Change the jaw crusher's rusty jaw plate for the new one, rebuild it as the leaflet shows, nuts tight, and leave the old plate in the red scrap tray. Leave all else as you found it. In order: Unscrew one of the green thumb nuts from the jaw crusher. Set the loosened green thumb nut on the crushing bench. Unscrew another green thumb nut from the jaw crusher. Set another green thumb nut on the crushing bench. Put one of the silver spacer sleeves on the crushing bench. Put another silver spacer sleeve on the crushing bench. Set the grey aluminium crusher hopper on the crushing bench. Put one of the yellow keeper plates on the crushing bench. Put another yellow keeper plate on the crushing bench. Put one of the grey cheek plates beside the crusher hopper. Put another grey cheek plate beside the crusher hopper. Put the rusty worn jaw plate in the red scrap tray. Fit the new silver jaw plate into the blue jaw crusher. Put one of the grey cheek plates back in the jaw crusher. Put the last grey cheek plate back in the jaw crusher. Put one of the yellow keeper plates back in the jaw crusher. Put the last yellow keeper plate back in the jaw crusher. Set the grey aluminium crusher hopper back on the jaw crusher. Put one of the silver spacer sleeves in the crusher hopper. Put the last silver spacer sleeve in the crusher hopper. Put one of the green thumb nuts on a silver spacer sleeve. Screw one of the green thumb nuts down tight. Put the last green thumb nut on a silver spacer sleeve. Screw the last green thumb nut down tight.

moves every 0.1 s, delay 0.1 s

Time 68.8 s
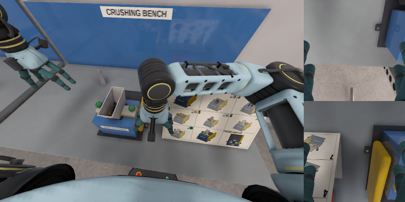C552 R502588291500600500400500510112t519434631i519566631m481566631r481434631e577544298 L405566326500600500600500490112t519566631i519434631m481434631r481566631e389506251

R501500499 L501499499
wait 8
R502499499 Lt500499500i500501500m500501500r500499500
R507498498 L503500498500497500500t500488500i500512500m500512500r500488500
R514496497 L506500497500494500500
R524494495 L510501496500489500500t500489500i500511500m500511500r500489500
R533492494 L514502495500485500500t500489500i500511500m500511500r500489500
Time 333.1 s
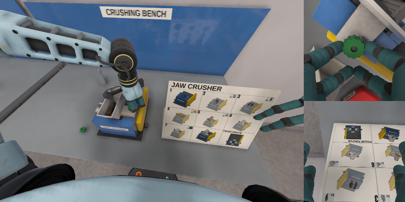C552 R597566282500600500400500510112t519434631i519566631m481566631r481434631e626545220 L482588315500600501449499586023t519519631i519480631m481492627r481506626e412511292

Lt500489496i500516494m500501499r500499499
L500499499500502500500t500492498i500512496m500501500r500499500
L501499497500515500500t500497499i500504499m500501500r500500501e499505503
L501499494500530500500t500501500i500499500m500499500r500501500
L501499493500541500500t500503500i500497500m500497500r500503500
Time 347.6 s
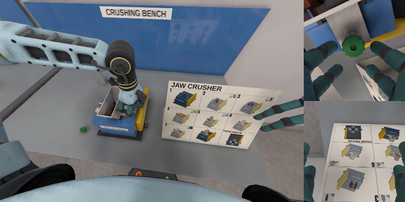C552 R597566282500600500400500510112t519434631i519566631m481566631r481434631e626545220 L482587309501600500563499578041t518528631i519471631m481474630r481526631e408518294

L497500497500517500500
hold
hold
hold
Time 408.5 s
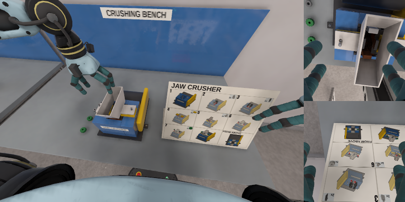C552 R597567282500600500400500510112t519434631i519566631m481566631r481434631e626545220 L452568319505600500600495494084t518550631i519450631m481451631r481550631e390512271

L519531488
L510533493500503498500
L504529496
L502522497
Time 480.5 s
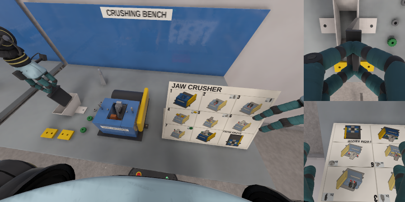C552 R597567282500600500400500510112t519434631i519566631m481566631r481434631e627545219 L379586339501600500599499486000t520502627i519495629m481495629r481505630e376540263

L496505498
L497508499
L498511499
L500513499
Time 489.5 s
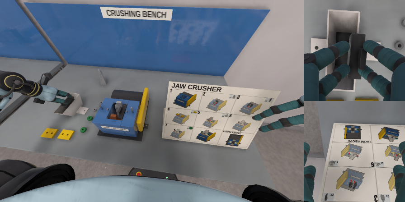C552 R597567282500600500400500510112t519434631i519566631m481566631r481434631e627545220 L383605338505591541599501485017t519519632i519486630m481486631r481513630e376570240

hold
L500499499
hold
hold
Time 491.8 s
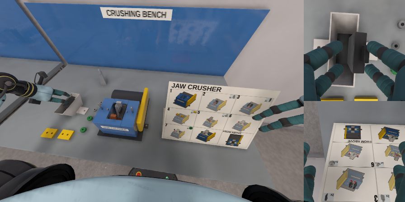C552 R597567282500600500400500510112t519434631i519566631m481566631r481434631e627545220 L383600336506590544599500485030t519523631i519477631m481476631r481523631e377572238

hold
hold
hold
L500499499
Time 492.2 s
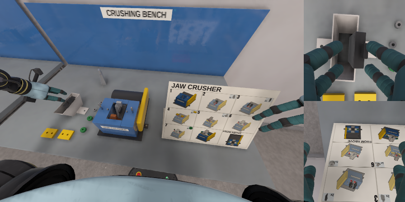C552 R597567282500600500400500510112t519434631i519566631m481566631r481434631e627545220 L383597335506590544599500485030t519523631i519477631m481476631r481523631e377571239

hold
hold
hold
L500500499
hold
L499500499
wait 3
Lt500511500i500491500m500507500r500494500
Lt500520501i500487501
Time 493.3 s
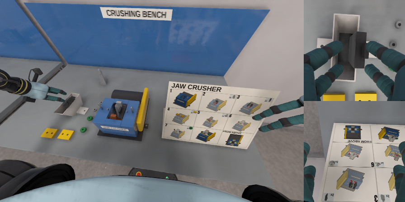C552 R597567282500600500400500510112t519434631i519566631m481566631r481434631e627545220 L382597335506590544599500486030t519523631i519477631m481477631r481523631e377571239

Lt500519500i500487501
Lt500512500i500487500
Li500489499
hold
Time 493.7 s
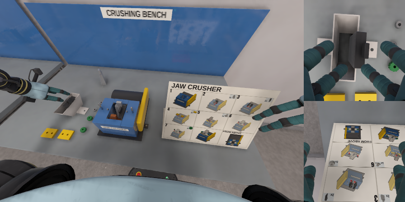C552 R597567282500600500400500510112t519434631i519566631m481566631r481434631e627545220 L382597335506590544599500486065t519543631i519462632m481483631r481517631e377571239

hold
hold
hold
L507494498498500500500i500499500
L514488497495500501500
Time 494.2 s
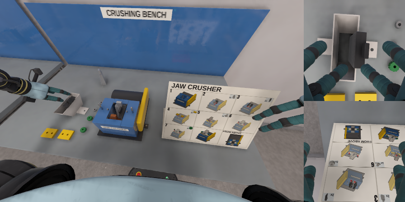C552 R597567282500600500400500510112t519434631i519566631m481566631r481434631e627545220 L382597335506590544599500486072t519544631i519456631m481483631r481517631e377571239

L523479495492500501500
L531472494489500502500
L538468492487500502500
L543468490485500502500
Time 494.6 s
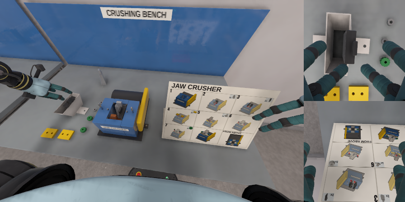C552 R597567282500600500400500510112t519434631i519566631m481566631r481434631e627545220 L390590334505594535599500486072t519544631i519456631m481483631r481517631e375564245

L547471489485500502500
L549475489486500501500
L552481489489500501500
L555488489491500500500
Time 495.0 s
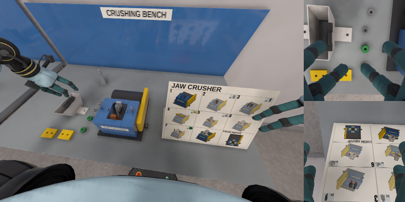C552 R597567282500600500400500510112t519434631i519566631m481566631r481434631e627545220 L406581330502598520599501486072t519544631i519456631m481483631r481517631e374550255

L557493489493500500500
L557496488494500500500
L557498488495500499500e512467526
L557499488495500499500
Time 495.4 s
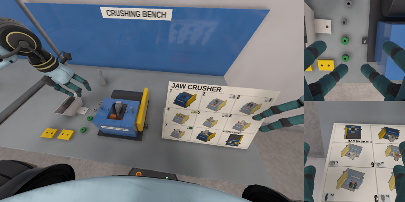C552 R597567282500600500400500510112t519434631i519566631m481566631r481434631e627545220 L424578327500599512599501486072t519544631i519456631m481483631r481517631e377537263

L557499488495500499500
L557499489495500499500
L557499489496500499500
L558500489496501499500
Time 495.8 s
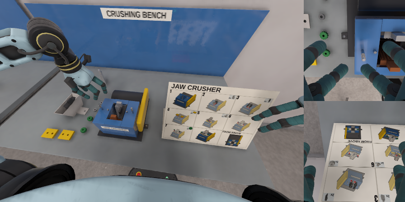C552 R597568282500600500400500510112t519434631i519566631m481566631r481434631e626545219 L443579323500600506599501486072t519544631i519456631m481483631r481517631e385525274

L557505489495500499500e535474532
L553511490495500499500
L539521493
L523530495
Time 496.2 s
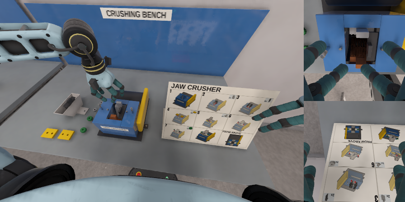C552 R597567282500600500400500510112t519434631i519566631m481566631r481434631e626545220 L461580319499600501599501486072t519544631i519456631m481483631r481517631e396517284

L509530496
L502524497
L499514499
L499507499
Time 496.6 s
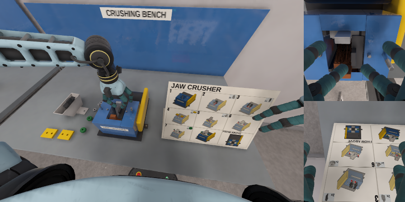C552 R597567282500600500400500510112t519434631i519566631m481566631r481434631e626545219 L465589318499600500599501486072t519544631i519456631m481483631r481517631e398518286

hold
hold
hold
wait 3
L499500500
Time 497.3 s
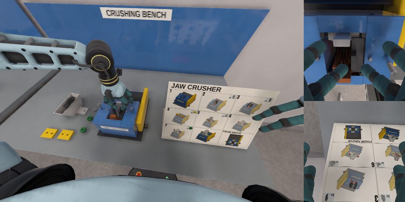C552 R597567282500600500400500510112t519434631i519566631m481566631r481434631e626545219 L465590319500600500599500486072t519544631i519456631m481483631r481517631e398518286

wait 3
L499500499
L498502499
L498503499
L498505498
L498505498
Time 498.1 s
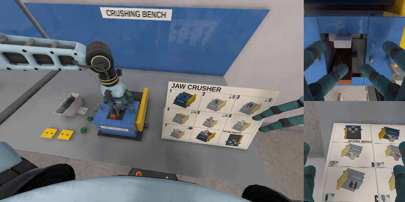C552 R597567282500600500400500510112t519434631i519566631m481566631r481434631e626545219 L465591319500600500599500486072t519544631i519456631m481483631r481517631e397519287

L499506498
L499506498
L500507499e500505503
L500507499
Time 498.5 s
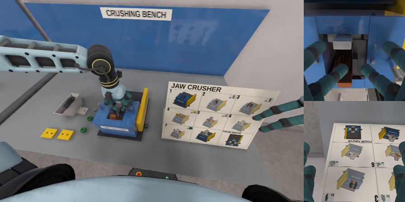C552 R597567282500600500400500510112t519434631i519566631m481566631r481434631e626545219 L464593318500600500599500486072t519544631i519456631m481483631r481517631e397519287

L500506499
L500506499
hold
hold
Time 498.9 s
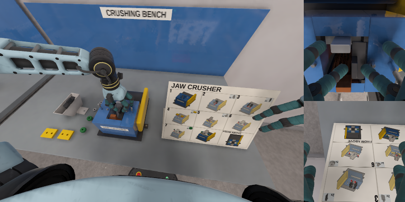C552 R597567282500600500400500510112t519434631i519566631m481566631r481434631e626545220 L465595318500600500599500486072t519544631i519456631m481483631r481517631e398520288

hold
L499500500
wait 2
Lm500517493r500483494
Lm500519492r500481492
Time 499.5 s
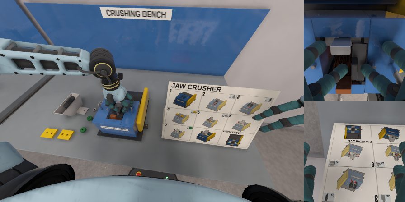C552 R597567282500600500400500510112t519434631i519566631m481566631r481434631e626545219 L465596319500600500599500486072t519544631i519456631m481486630r481515631e398520288

Lm500518492r500482492
Lm500517491r500482491
hold
Lm500517491
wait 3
L499496498
L499493498
L499491498
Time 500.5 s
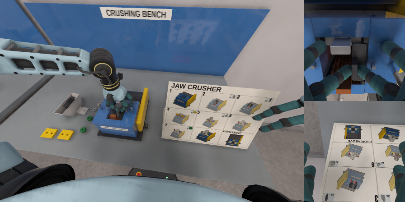C552 R597567282500600500400500510112t519434631i519566631m481566631r481434631e626545219 L465595318500600500599500486072t519544631i519456631m481491629r481510629e397520287

L499489499
L499488499
L499486499
L500486499
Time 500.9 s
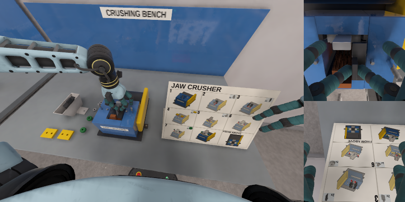C552 R597567281500600500400500510112t519434631i519566631m481566631r481434631e626545219 L464592318500600500599500486072t519544631i519456631m481491629r481510630e397519286

L500487499
L499488499
L499488499
L499488500
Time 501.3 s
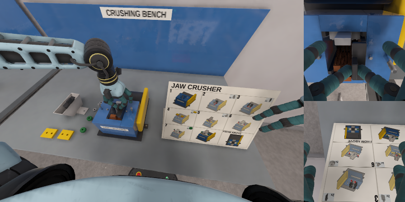C552 R597567281500600500400500510112t519434631i519566631m481566631r481434631e626545219 L465588318500600500599500486072t519544631i519456631m481491629r481510630e397518285

L500488499
L500489499
L499490499
L499493499
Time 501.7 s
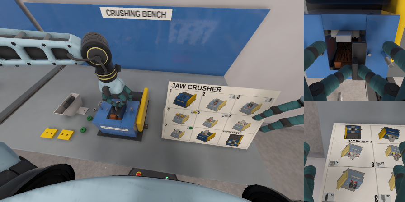C552 R597567281500600500400500510112t519434631i519566631m481566631r481434631e626545219 L465585318500600500599500486072t519544631i519456631m481491629r481510630e397517285

L499495499
hold
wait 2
L500500499
L500502498
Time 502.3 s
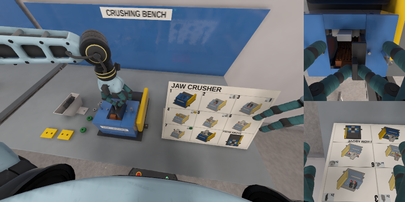C552 R597567281500600500400500510112t519434631i519566631m481566631r481434631e626545219 L465584318500600500599500486072t519544631i519456631m481491629r481510630e397517285

L499505499
L499507499
L499509499
L500510499e500506505
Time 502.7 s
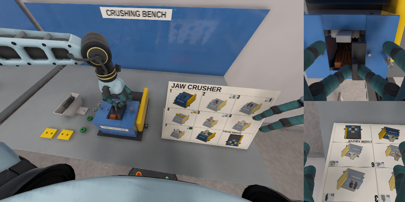C552 R597567282500600500400500510112t519434631i519566631m481566631r481434631e626545219 L465587319500600500599500486072t519544631i519456631m481491629r481510630e397517285

L500510499
L499510499
L498510499
L498510498
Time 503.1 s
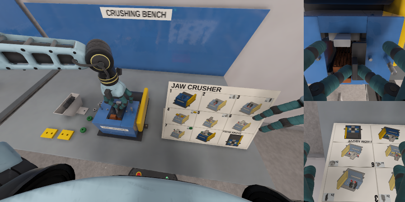C552 R597567281500600500400500510112t519434631i519566631m481566631r481434631e626545219 L465591319500600500599500486072t519544631i519456631m481491629r481510630e397519287

L499509498
L499508498
L499505499
L499503499
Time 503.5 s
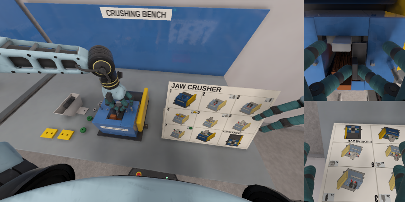C552 R597567281500600500400500510112t519434631i519566631m481566631r481434631e626545219 L465594318500600500599500486072t519544631i519456631m481491629r481510630e397520287

hold
hold
hold
Lm500498499r500501499
Lm500491499r500509499
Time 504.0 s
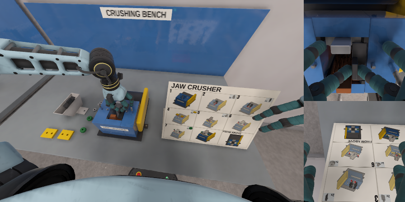C552 R597567281500600500400500510112t519434631i519566631m481566631r481434631e626545219 L465595318500600500599500486072t519544631i519456631m481491629r481511630e397520288

Lm500492498
Lm500491498r500509499
L499502499m500498502r500501501
Lm500502503r500497502
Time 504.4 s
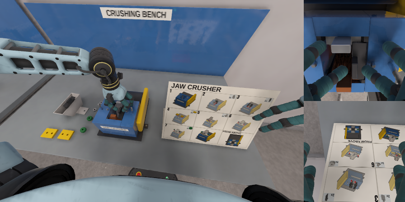C552 R597567282500600500400500510112t519434631i519566631m481566631r481434631e626545219 L465595319500600500599500486072t519544631i519456631m481482627r481519629e397520288

Lm500506502r500495502
Lm500504502
hold
hold
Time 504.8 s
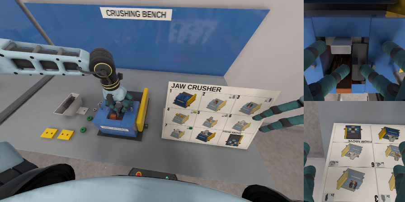C552 R597567282500600500400500510112t519434631i519566631m481566631r481434631e626545219 L465596318500600500599500486072t519544631i519456631m481486631r481515631e397520288

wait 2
L499500500
L499501500
L500502499
L500503499
L500503499
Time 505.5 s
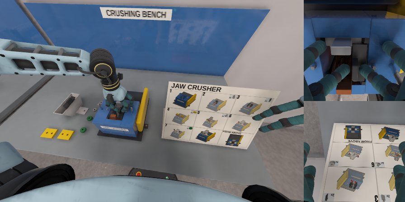C552 R597567282500600500400500510112t519434631i519566631m481566631r481434631e626545219 L465596319500600500599500486072t519544631i519456631m481486631r481515631e398521288

L499503500
L499500499r500499501
hold
Lt500501500r500498502
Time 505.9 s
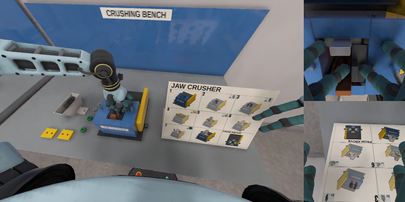C552 R597567282500600500400500510112t519434631i519566631m481566631r481434631e626545220 L465596319500600500599500486072t519544631i519456631m481486631r481514631e397521288

hold
hold
Lr500499500
Lm500511497r500500499
Lm500518492
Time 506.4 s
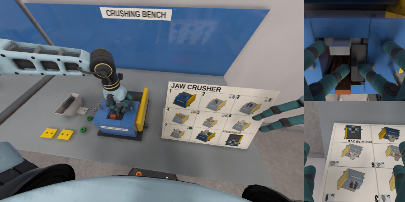C552 R597567282500600500400500510112t519434631i519566631m481566631r481434631e626545220 L465596319500600500599500486073t519545631i519456631m481488630r481513632e397521288

Lm500518491r500498499
Lm500518490r500483492
Lm500517490r500481492
Lm500517490
hold
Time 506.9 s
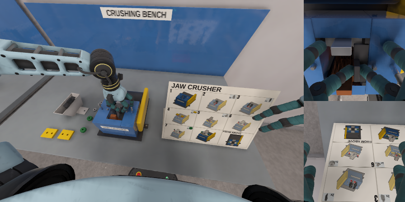C552 R597567282500600500400500510112t519434631i519566631m481566631r481434631e626545219 L465596319500600500599500486073t519545631i519456631m481494628r481513631e398521288

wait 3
L500496499
L500493499
L500489499
L500487499
L500486498
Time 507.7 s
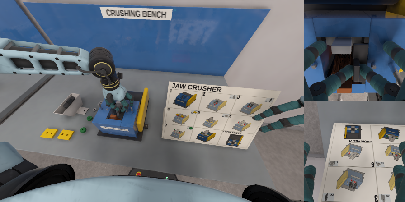C552 R597567281500600500400500510112t519434631i519566631m481566631r481434631e626545219 L465594318500600500599500486073t519545631i519456631m481494628r481513631e397520287

L500486498
L500484499
L500485499
L500489499
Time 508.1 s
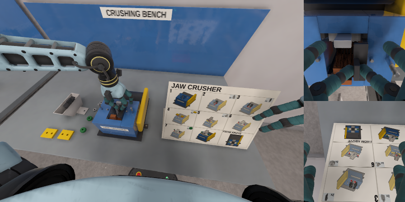C552 R597567281500600500400500510112t519434631i519566631m481566631r481434631e626545219 L465590318500600501599500486073t519545631i519456631m481494628r481513631e397518286

hold
hold
hold
L499497499t500495500i500505500m500494503r500499500
L499495499
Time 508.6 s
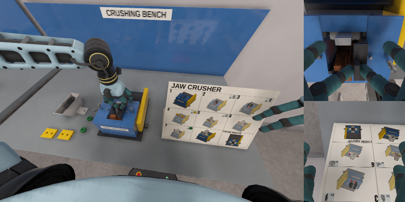C552 R597567281500600500400500510112t519434631i519566631m481566631r481434631e626545219 L465589318500600500599500486072t519544631i519456631m481493629r481513631e397518286

L499494499i500505500r500499500
L499494499t500495500i500505500
L499495499t500495500i500505500
L499494499t500495500i500505500
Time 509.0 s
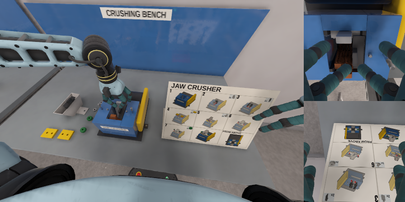C552 R597567282500600500400500510112t519434631i519566631m481566631r481434631e626545219 L465587319500600500599500486059t519537631i519463631m481488631r481513631e397518285

L499494499t500495500i500505500
L499494499t500495500i500505500
L500494499t500495500i500505500
L500494498t500495500i500505500
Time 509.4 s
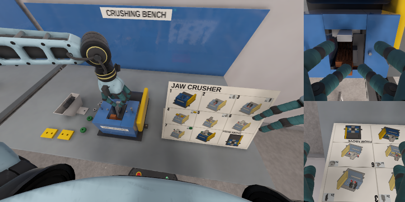C552 R597567282500600500400500510112t519434631i519566631m481566631r481434631e626545219 L464585319500600500599500486048t519532631i519468631m481488631r481513631e397517285

L500495499t500495500i500505500
L499495499t500495500i500505500
L499495500t500495500i500505500
L499495499t500495500i500505500
